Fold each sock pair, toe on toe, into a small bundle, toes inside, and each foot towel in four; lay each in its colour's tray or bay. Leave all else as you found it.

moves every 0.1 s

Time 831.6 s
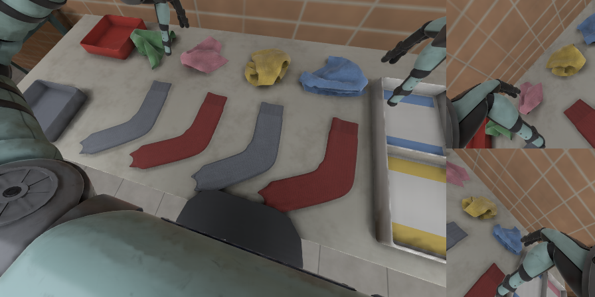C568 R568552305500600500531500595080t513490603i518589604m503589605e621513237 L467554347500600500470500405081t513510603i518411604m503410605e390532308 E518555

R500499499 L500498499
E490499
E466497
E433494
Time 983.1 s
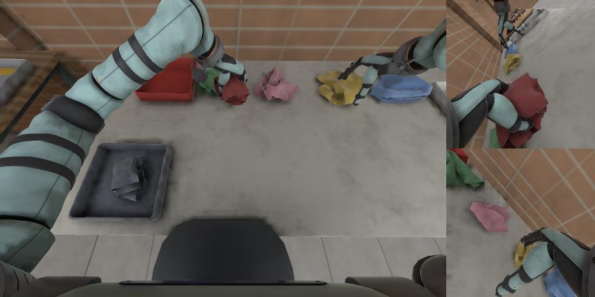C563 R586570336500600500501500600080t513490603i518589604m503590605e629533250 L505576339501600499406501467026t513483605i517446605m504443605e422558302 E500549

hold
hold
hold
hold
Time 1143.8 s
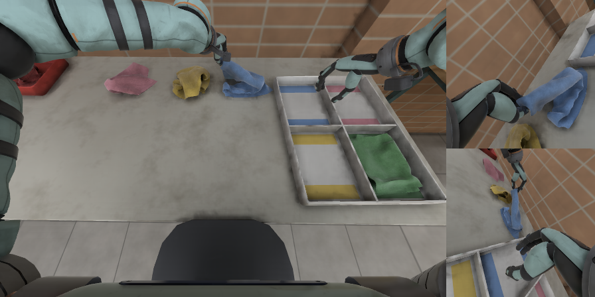C563 R567568330500600501451499587035t512516605i518563606m504563605e626524253 L496572371509597521465522409000t513461602i518451605m503457603e421521304 E500549

L501469491503502499500e496482494
L500469489504503498500
L498469486505503498500
L496468483505503498500
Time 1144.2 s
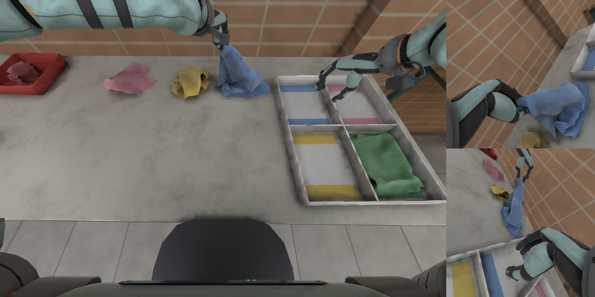C563 R567567330500600501451499587035t512516605i518563606m504563605e626524252 L496558366512596527463529412000t513461602i518451605m503457603e417513300 E500549

L495468482505503497500
L493469482505502497500
L492469484505502498500
L492469485505503498500
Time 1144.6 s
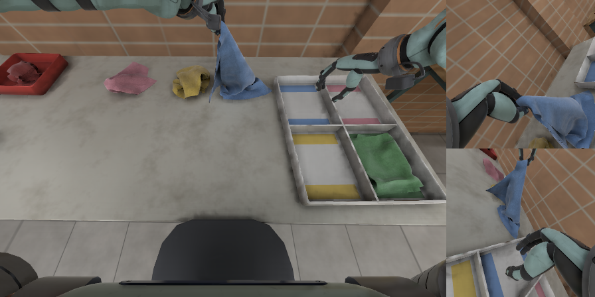C563 R567567330500600501451499587035t512516605i518563606m504563605e626524253 L494545360516593534461538416000t513461602i518451605m503457603e409508295 E500549

L493468485505503497500
L494467485505503497500
L494467483505503498500e490487487
L494467481505502498500
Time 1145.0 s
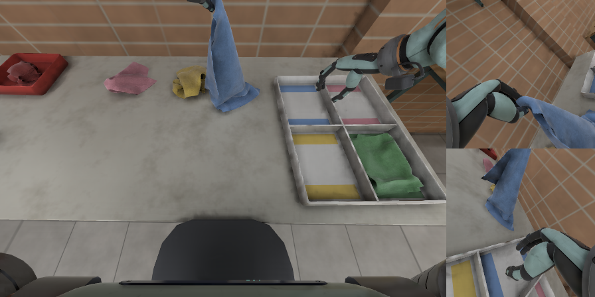C563 R567568330500600501451499587035t512516605i518563606m504563605e626524253 L492531353522589541459546421000t513461602i518451605m503457603e403503289 E500549

L494469481504502497500
L493472483504501497500
L493472484505501497500
L493471484505501497500
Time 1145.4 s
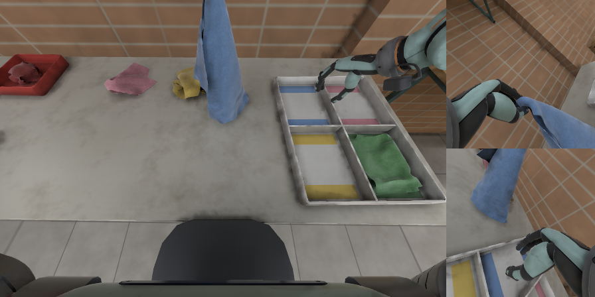C563 R567568331500600501451499587035t512516605i518563606m504563605e626524253 L489518346526585546459553426000t513461602i518451605m503457603e398500283 E500549

L493470485505501498500
L494470485505501498500
L494471484505501497500
L495479487503501498500
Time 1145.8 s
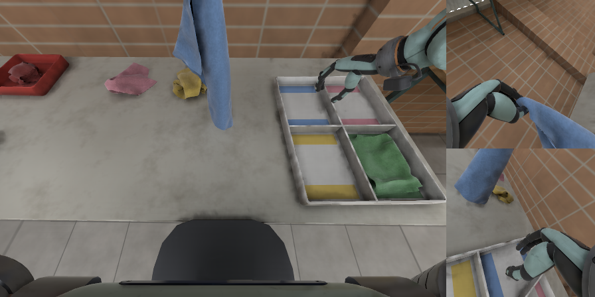C563 R567568331500600501451499587035t512516605i518563606m504563605e626524253 L487506340530580552460561431000t513461602i518451605m503457603e394497278 E500549

L498490494501501499500
hold
hold
hold
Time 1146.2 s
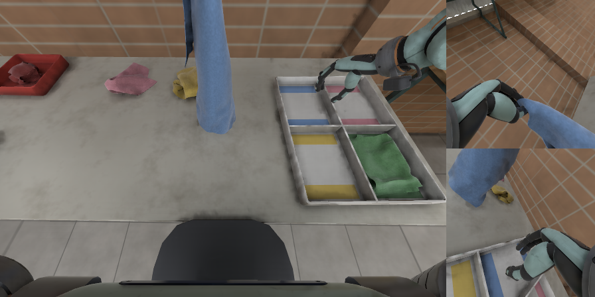C563 R567568331500600501451499587035t512516605i518563606m504563605e626524253 L486503339532579553460561432000t513461602i518451605m503457603e394497277 E500549

L499498498
hold
hold
hold
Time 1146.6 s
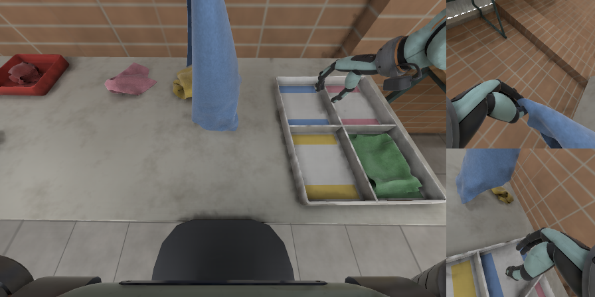C563 R567568331500600501451499587035t512516605i518563606m504563605e626524253 L486503339532579553460561432000t513461602i518451605m503457603e394497277 E500549

hold
hold
hold
hold
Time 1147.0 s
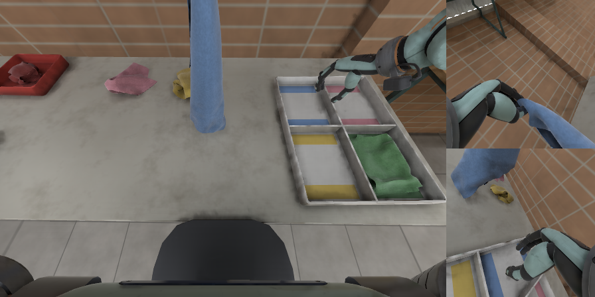C563 R567568331500600501451499587035t512516605i518563606m504563605e626524253 L486503339531579553460561432000t513461602i518451605m503457603e394497277 E500549

hold
hold
hold
hold
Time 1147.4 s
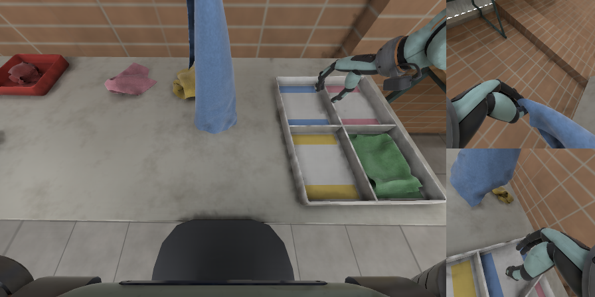C563 R567568331500600501451499587035t512516605i518563606m504563605e626524253 L486503339531579553460561432000t513461602i518451605m503457603e394497277 E500549

hold
hold
hold
hold
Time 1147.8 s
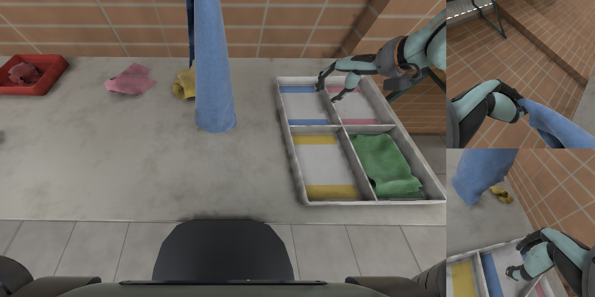C563 R567568331500600501451499587035t512516605i518563606m504563605e626524253 L486503339531579553460561432000t513461602i518451605m503457603e394497277 E500549

hold
hold
hold
hold
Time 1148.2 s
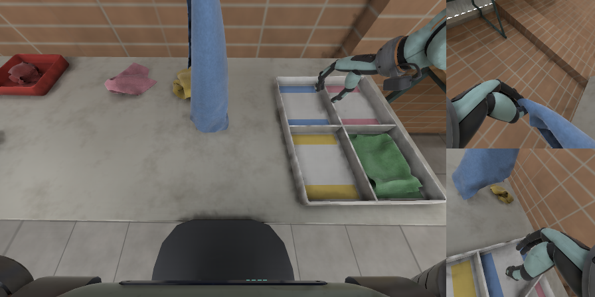C563 R567568331500600501451499587035t512516605i518563606m504563605e626524253 L486503339531579553460561432000t513461602i518451605m503457603e394497277 E500549

hold
hold
hold
hold
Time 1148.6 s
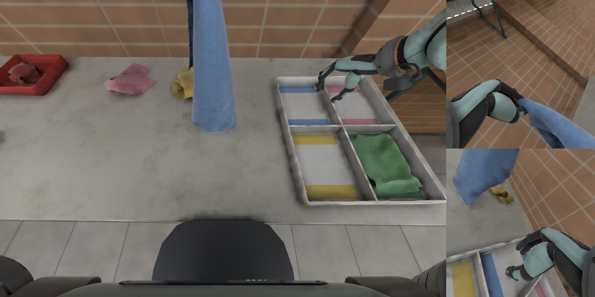C563 R567568331500600501451499587035t512516605i518563606m504563605e626524253 L486503339531579553460561432000t513461602i518451605m503457603e394497277 E500549

hold
hold
hold
hold
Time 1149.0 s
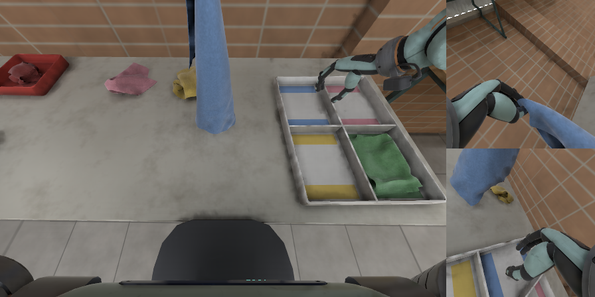C563 R567568331500600501451499587035t512516605i518563606m504563605e626524253 L486503339531579553460561432000t513461602i518451605m503457603e394497277 E500549

hold
hold
hold
hold
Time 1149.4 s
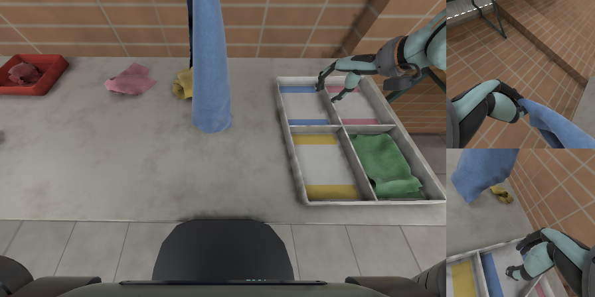C563 R567568331500600501451499587035t512516605i518563606m504563605e626524253 L486503339531579553460561432000t513461602i518451605m503457603e394497277 E500549

hold
hold
hold
hold
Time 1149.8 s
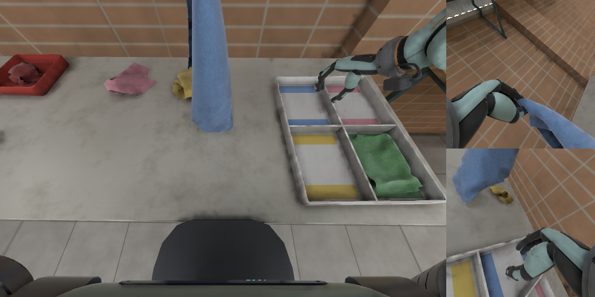C563 R567568331500600501451499587035t512516605i518563606m504563605e626524253 L486503339531579553460561432000t513461602i518451605m503457603e394497277 E500549

hold
hold
hold
hold
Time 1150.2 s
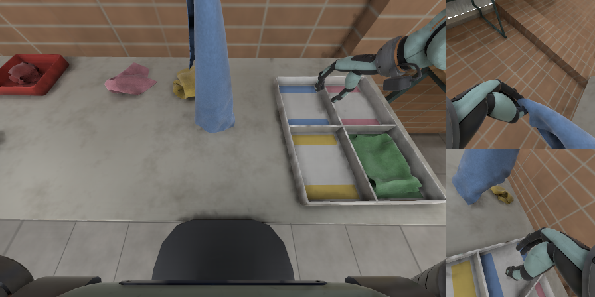C563 R567568331500600501451499587035t512516605i518563606m504563605e626524253 L486503339531579553460561432000t513461602i518451605m503457603e394497277 E500549

R491497499499502503500 L496498500501494500500
R483495499499504507500 L493498501501488500500
R480495499499505508500 L492498501500486500500
R480495499498506508500 L493498501500486500500e510490500
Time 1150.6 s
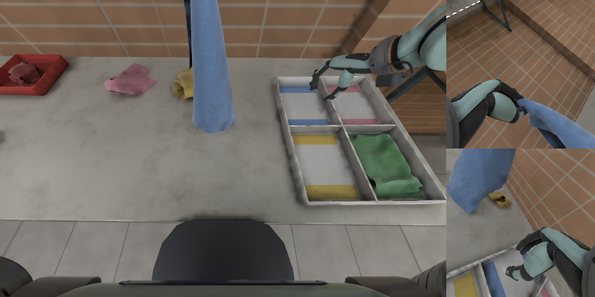C563 R562567331493600500455497589035t512516605i518563606m504563605e625525255 L484503340525579556469562428000t513461602i518451605m503457603e396495277 E500549

R480494499498506508500 L493498501500486500500e511489499
R481494499498505508500t500499500m500501500 L492498501500487500500
R481495499499505508500 L492498502500487500500
R480495500499505508500 L493497502501486500500
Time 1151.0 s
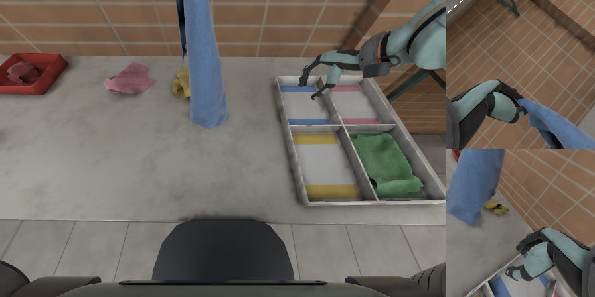C563 R552565330479598498464495593035t512515605i518563606m504564605e624526259 L480502341512579560486562422000t513461602i518451605m503457603e400490276 E500549

R480496500498505508500 L493498502500486501500
R481496500498505508500i500501500 L493498502500486501500
R482496499499505508500 L494498502500486500500
R482496498499505508500 L493498501500486500500
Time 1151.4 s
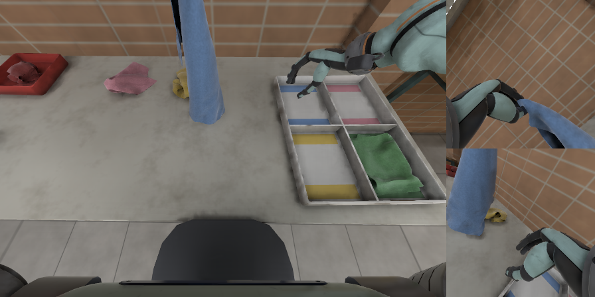C563 R544563331469595497471494596036t512515605i518564606m504564605e622527263 L478502343500579562501562421000t513461602i518451605m503457603e406485277 E500549

R482497499498505508500 L493498501500486500500
R481497499498505508500t500499500 L493498502500486500500
R481497499499505508500 L493498502500486500500
R480496500499505508500 L493498501501486500500
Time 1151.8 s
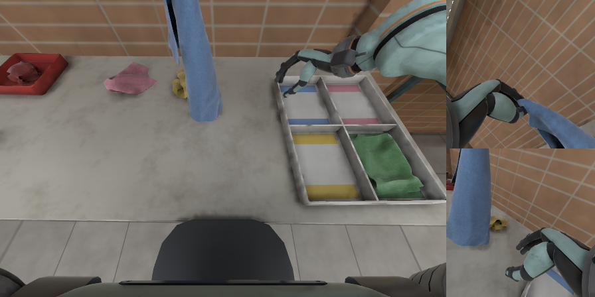C563 R535563331456590498481493598037t512514605i518564606m504564605e621529267 L474502344485579560520561424000t513461602i518451605m503457603e413481276 E500549

R480496500498505508500 L493498502501486501500
R480496499498505508500i500501500m500501500 L493498502500487501500
R480495499498506508500 L493499502500487500500
R480494499499506508500 L492499503500486500500
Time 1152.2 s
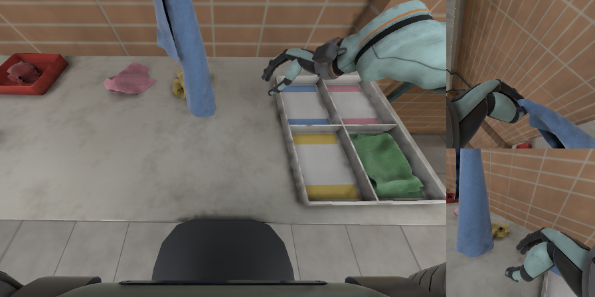C563 R526561332445584499490494599038t512514605i518565606m504565605e618532273 L471502346473579556535562430000t512461602i518451605m503457603e421478276 E500549

R480494499499505508500 L492498503500486500500
R480495499498505508500 L492497502500486500500
R480495499498505508500 L492498502500486500500
R479496498499505508500 L492498502501487500500
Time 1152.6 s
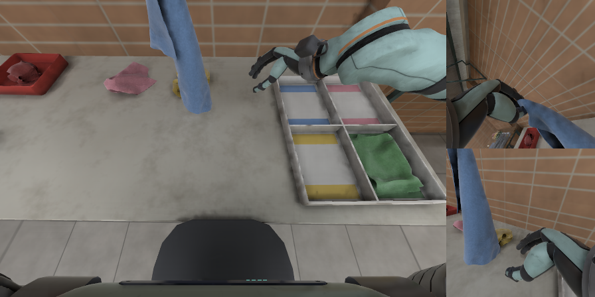C563 R517559332435576502498496600038t512514605i518565606m504565605e614535278 L467502347462579548549562439000t512461602i518451605m503457603e430475275 E500549

R479496498499505508500 L492498502500487500500
R480495499499505508500t501499500 L492497503500486500500
R480496499498505508500 L492498503500486500500
R482497499498505508500 L493499502500488500500
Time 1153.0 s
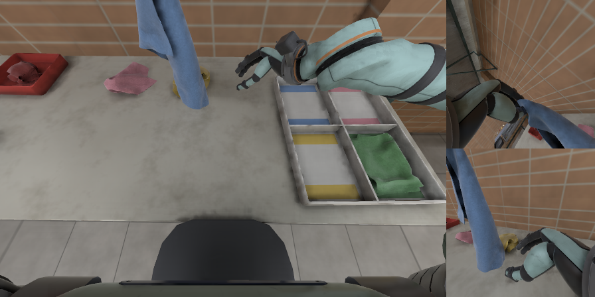C563 R508558332427568505507499600038t513514605i518565606m504565605e609539284 L464502349452579539561561450000t512461602i518451605m503457603e439474275 E500549

R489498499e492504507 L495499501500493500500
R495498499500501501500
hold
R500499498 L499499498501500500500
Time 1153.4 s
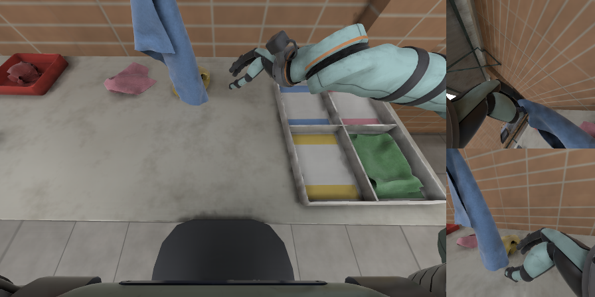C563 R505557332424565507510500600039t513513605i518565606m504565605e607539286 L462502349450579536564561454000t512461602i518451605m503457603e441474275 E500549

hold
hold
hold
L499498498
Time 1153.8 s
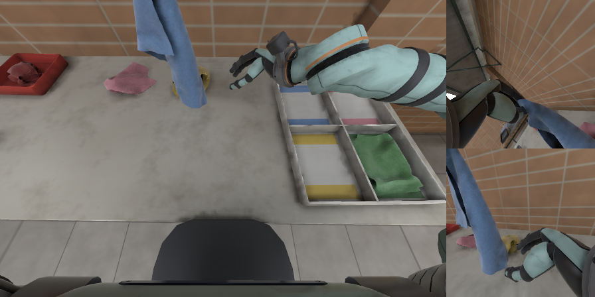C563 R505558332424565507510500600039t513513605i518565606m504565605e607539286 L463502349450579536564562455000t512461602i518451605m503457603e442474275 E500549

hold
R499499499 L499498497
hold
hold
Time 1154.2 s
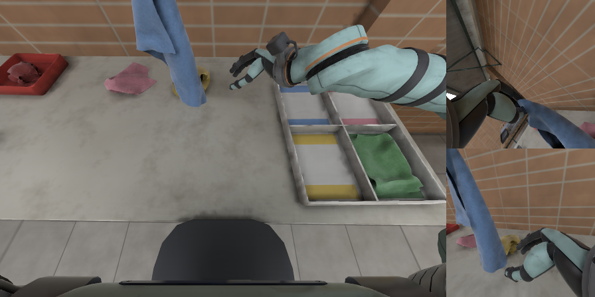C563 R505558332424565507510500600039t513513605i518565606m504565605e607540286 L463502349450579536564562455000t512461602i518451605m503457603e441474275 E500549

hold
hold
hold
hold
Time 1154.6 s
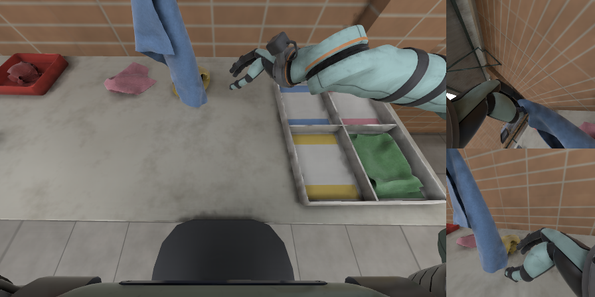C563 R505558332424565507510500600039t513513605i518565606m504565605e607540286 L463502349450579536564562455000t512461602i518451605m503457603e441474275 E500549

hold
hold
hold
hold
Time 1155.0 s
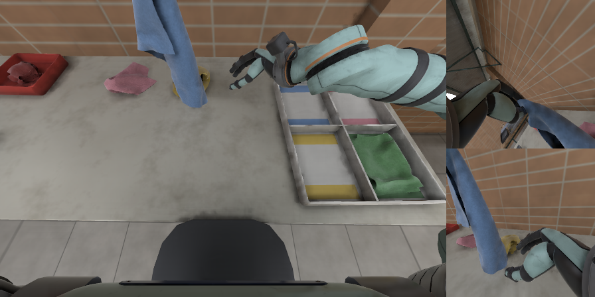C563 R505558332424565507510500600039t513513605i518565606m504565605e607540286 L463502349450579536564562455000t512461602i518451605m503457603e441474275 E500549

hold
hold
hold
hold
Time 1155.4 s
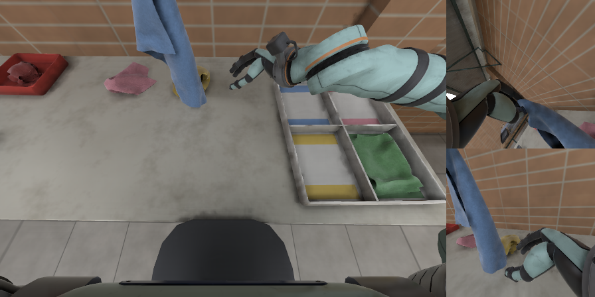C563 R505558332424565507510500600039t513513605i518565606m504565605e607540286 L463502349450579536564562455000t512461602i518451605m503457603e441474275 E500549

hold
hold
hold
hold
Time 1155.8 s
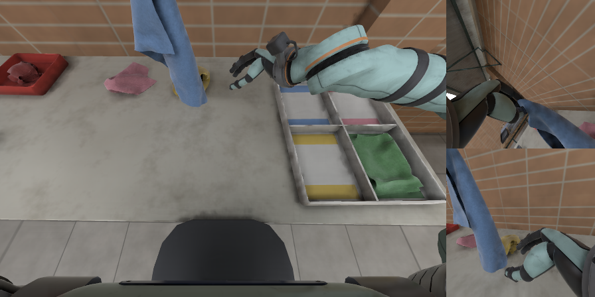C563 R505558332424565507510500600039t513513605i518565606m504565605e607540286 L463502349450579536564562455000t512461602i518451605m503457603e441474275 E500549

hold
hold
hold
hold
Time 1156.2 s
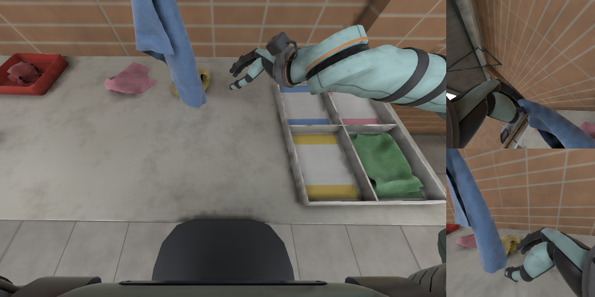C563 R505558332424565507510500600039t513513605i518565606m504565605e607540286 L463502349450579536564562455000t512461602i518451605m503457603e441474275 E500549

hold
hold
hold
hold
hold
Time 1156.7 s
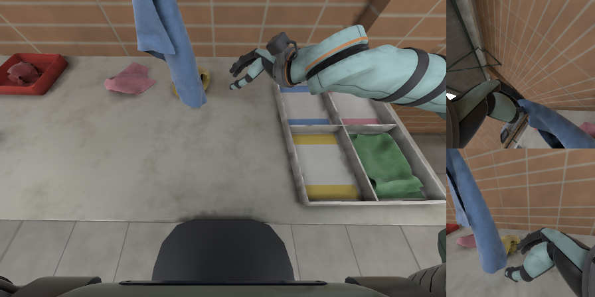C563 R505558332424565507510500600039t513513605i518565606m504565605e607540286 L463502349450579536564562455000t512461602i518451605m503457603e441474275 E500549

hold
hold
hold
hold
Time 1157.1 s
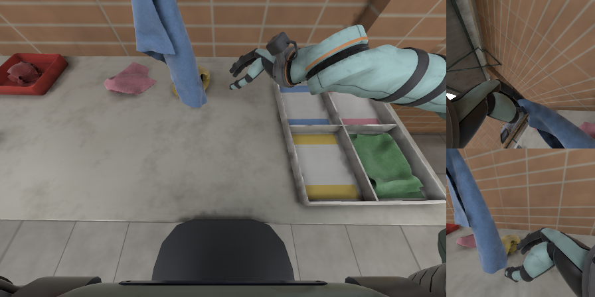C563 R505558332424565507510500600039t513513605i518565606m504565605e607540286 L463502349450579536564562455000t512461602i518451605m503457603e441474275 E500549

hold
R486492501501503503500t500501500i500499500m500499500
R473486503501505505500m499500500
R467484504501506505500t500505499i500497499m500498499
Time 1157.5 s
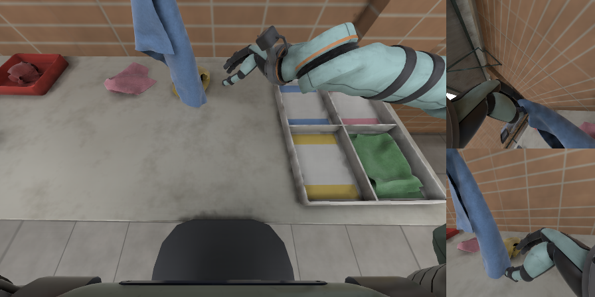C563 R501556333422562510512500599038t513514605i518565606m504565605e601540290 L463502349450579536564562455000t512461602i518451605m503457603e441474275 E500549

R467483504501507505500t500502500i500498500m500498500
R468483505502507506500t500504500i500497500
R468483505502506506500t500501500i500499500
R467483504502506506500t500503500i500498500m500499500
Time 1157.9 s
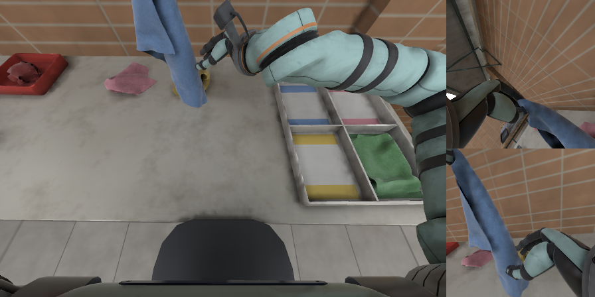C563 R485548337419555519523500597032t513518605i518562605m503563605e587540299 L463502349450579536564562455000t512461602i518451605m503457603e442474275 E500549

R469484503501506505500t499500500i500499500m500499500e466496513 L499499499
R481489501501504503500i500500501m500499500e480496507
Ri500501500
Rt500499500
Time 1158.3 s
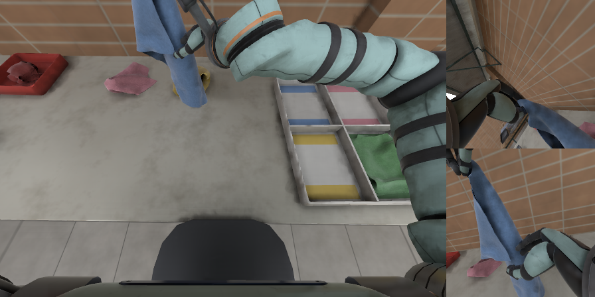C563 R477544338417551525529500596031t513518605i518561606m503562605e578539303 L462502349450579536564562455000t512461602i518451605m503457603e442474275 E500549

L501498498
R500499499
hold
hold
